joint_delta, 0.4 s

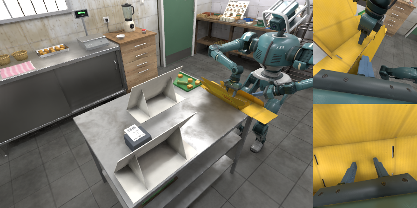R joints 88 22 -96 96 -102 81 -105, 475 -45 836, 16 0 -99, 2 -100 0, 50. L joints 115 57 -140 122 -11 12 -90, 414 99 892, 24 -82 -52, -96 -28 0, 0. Torso joints 317. Base. Camera 1557 526 1634, -46 -65 -60, -79 61 -6

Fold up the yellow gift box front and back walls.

R496497497498501498499501 L523449475468499515523500
